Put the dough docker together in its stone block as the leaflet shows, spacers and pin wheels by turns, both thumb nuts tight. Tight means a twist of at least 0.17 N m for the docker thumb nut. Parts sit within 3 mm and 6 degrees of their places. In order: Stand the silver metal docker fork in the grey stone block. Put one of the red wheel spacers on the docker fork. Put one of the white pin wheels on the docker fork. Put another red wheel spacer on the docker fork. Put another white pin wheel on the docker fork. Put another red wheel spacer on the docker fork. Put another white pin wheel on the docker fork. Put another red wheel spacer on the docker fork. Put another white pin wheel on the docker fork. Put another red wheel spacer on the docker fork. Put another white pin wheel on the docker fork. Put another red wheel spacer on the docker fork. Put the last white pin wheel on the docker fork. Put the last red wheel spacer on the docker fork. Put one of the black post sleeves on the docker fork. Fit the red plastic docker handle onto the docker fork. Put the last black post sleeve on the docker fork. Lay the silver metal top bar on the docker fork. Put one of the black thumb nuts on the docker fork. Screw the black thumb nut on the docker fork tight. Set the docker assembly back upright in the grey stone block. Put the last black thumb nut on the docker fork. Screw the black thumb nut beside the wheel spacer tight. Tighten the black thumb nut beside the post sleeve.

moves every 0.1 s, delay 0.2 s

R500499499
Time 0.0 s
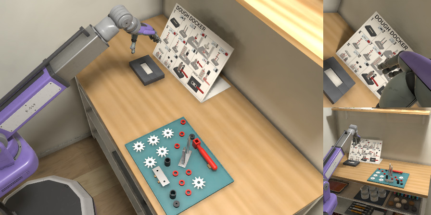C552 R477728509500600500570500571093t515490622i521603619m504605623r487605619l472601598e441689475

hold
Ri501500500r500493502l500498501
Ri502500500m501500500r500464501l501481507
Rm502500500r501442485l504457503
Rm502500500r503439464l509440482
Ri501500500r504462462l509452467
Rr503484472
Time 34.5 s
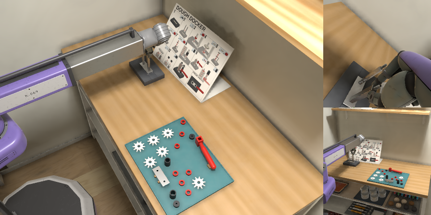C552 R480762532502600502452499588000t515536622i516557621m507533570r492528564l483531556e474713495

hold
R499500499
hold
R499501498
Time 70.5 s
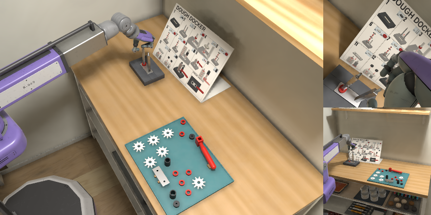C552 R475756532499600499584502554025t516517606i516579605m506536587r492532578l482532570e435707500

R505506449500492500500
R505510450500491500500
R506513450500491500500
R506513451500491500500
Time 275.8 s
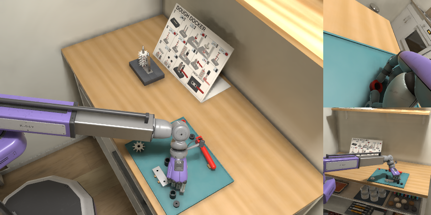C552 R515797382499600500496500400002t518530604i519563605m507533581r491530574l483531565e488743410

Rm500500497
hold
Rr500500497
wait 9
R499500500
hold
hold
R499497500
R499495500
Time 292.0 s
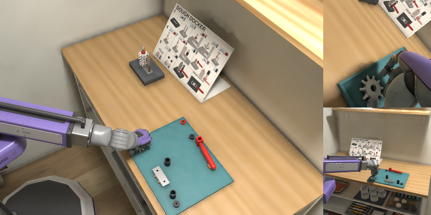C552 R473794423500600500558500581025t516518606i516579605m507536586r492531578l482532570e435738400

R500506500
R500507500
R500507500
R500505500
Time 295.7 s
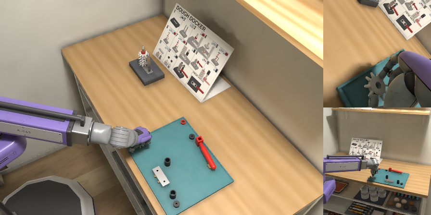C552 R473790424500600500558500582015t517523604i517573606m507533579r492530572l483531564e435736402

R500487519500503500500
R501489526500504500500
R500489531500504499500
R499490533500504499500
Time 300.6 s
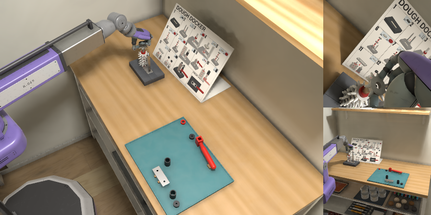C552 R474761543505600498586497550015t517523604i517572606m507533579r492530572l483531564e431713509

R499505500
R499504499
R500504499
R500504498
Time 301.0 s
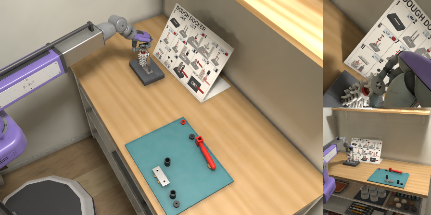C552 R474765543505600498586497550015t517523604i517572606m507533579r492530572l483531564e431715509

hold
hold
hold
Ri500498499
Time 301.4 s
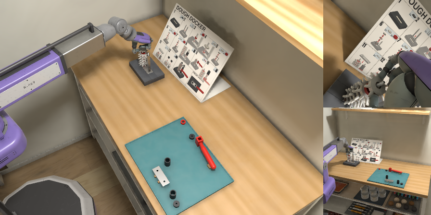C552 R474766543505600498586497550015t517523604i517572606m507533579r492530572l483531564e431717509

Rt500499501i500501500m500501503r500500502l500500502
Rt499495502i499505500m499503507r499501503l500500505
Rt499494502i499506500m499503508l500501505
Rr500501503
Rm500501502r500501502l500501502
Rr500500502l500501502
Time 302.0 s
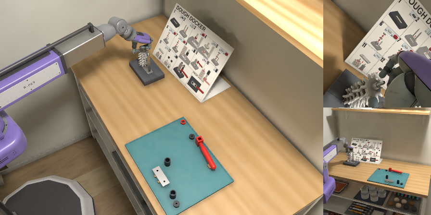C552 R474766543505600498586497550022t516519606i517576606m506536585r491531575l482531568e431717509

hold
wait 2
R500491499t500503499i500496500
R500483499t501504498
R500477498t501504498i501495500
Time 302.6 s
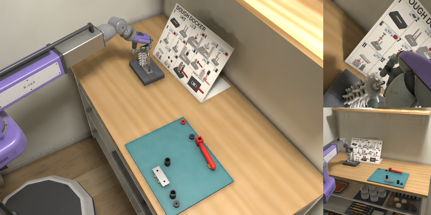C552 R474766543505600498586497550025t516517606i516579605m506536587r491531578l482533570e431717509

R501476496t501504499i501495500
R506482488500500501500t500501500i500498499
R511489478501500502500t500503499i500497499m500499497r500499497l501499498
R516493468501500502500i500498500m501500500r500500499l500500501
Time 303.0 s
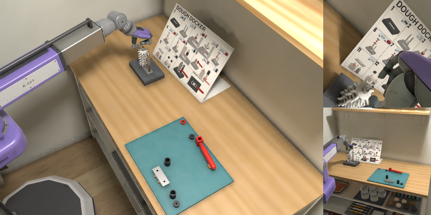C552 R474758542505600498586497551017t517522605i517573606m506536587r491531578l482533570e431711509

R518495462501500502500t500501500i500498500m500500499r500500499l501500500
R519497459501500503500m500500502r500500501l500500502
R519500459t501500500
R519505460m500500501l500500501
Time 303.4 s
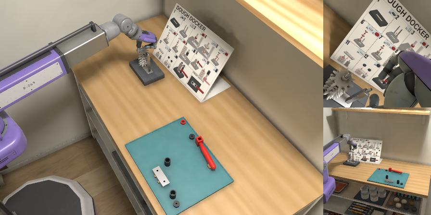C552 R481756530502600499586499551014t517524604i517571605m506536586r491531577l482532569e437707499

R520509460
R520512460
R519513462500500500500t499500500
R518513462
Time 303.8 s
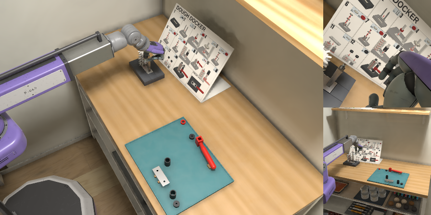C552 R489758514500600500586500551014t518524604i517571605m506536587r491531578l482532570e445709485

R518514461
R518514462
R518514462
R519513461
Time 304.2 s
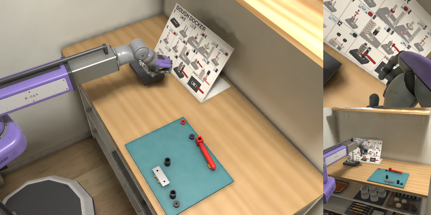C552 R497764499500600500586500551014t517524604i517571605m506536587r491531578l482532570e451714472

R519514460
R520514461
R520513463
R519513463
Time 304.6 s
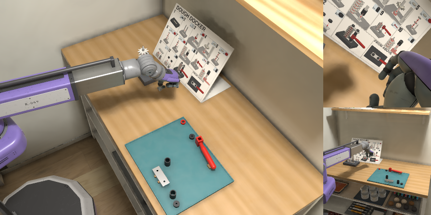C552 R505770483500600500586500551014t517524604i517571605m506536587r491531578l482532570e458719459

R517513463
R517513464
R517513466
R514516472
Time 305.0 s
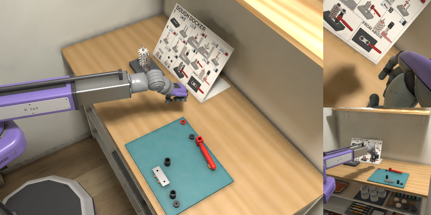C552 R513776469500600500586500551014t517524604i517571605m506536587r491531578l482532570e466724447

R511518478
R508519482
R506519485
R504518489
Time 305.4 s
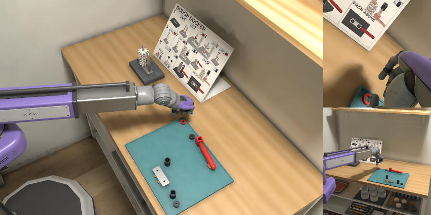C552 R519783458500600500586500551014t517524604i517571605m506536587r491531578l482532570e472729437

R502516494
R500515498
R499513500
R499507500
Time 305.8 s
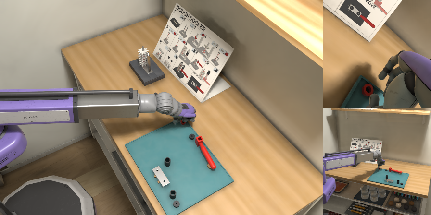C552 R521791454500600500586500551014t517524604i517571605m506536587r491531578l482532570e474736433

R499502500
hold
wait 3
R500499501
hold
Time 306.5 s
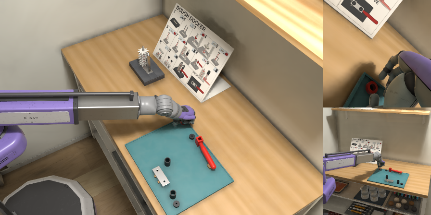C552 R521793454500600500586500551014t517524604i517571605m506536587r491531578l482532570e474739433

hold
hold
R498501500
R498504500
R498505500
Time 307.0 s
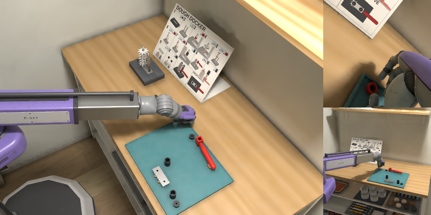C552 R521793455500600500586500551014t517524604i517571605m506536587r491531578l482532570e474739434

R498505499
R497504499
R497503499
R496501498
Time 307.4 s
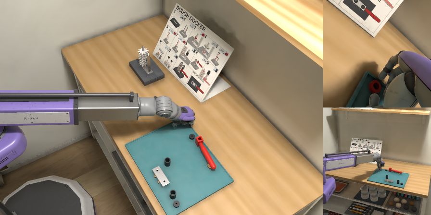C552 R520796455500600500586500551014t517524604i517571605m506536587r491531578l482532570e474741434

R495499498
R495499498
R495499498
R495500497
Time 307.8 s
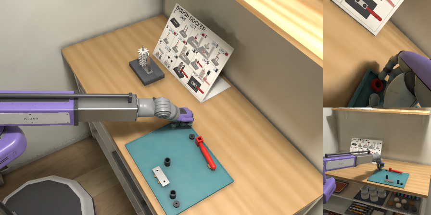C552 R519796454500600500586500551014t517524604i517570605m506536587r491531578l482532570e472742433

R495500497
R496499498
R496499498
R497499498
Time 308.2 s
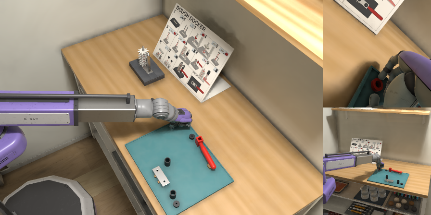C552 R517797453500600500586500551014t517524604i517570605m506536587r491531578l482532570e471742432

R498499499
hold
hold
R502501501
R504503502
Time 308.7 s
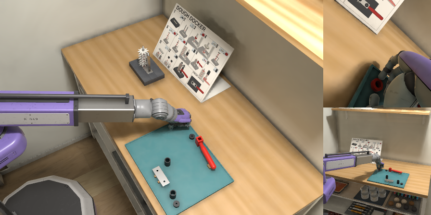C552 R516797453500600500586500551014t517524604i517570605m506536587r491531578l482532570e470742432

hold
hold
Ri499501501
hold
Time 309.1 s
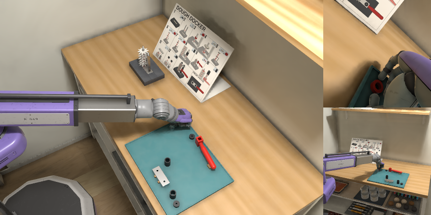C552 R517797453500600500586500551013t517524604i517570604m506536587r491531578l482532570e471743432

Ri499502501
Rt500503500i500498501
Rt501505500i501496500
hold
Rt501504500i501495500
Rt500502500i500496500
Rt500502500i500496500
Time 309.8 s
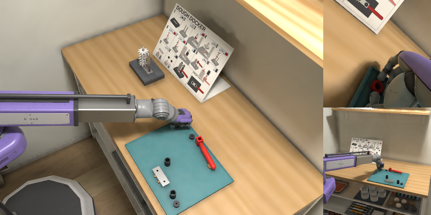C552 R518797453500600500586500551008t517528604i518567605m506536587r491531578l482532570e471743432

Rt500498500i500499500
Rt500501499i500498499m500499497r500500497l501500498
Rm500498496r500499496l502499496
Rt500504499i500497499m500498496r500499496
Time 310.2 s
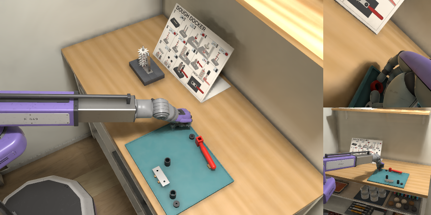C552 R517797453500600500586500551005t518530604i518564605m506536587r491531578l482532570e471743432

Ri500496499m500498496r500499496l501499496
Rm500498496r500499496l501500497
Rm500499496r500499496l501500497
Rm500499497r500499496l501500498
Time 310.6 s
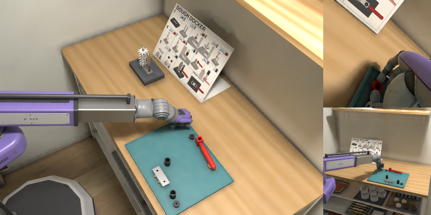C552 R517797453500600500586500551003t518530604i518563604m507534582r492530574l483531566e471743432

hold
Rm500500497r500500497l500500499
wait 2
Rr500500497
hold
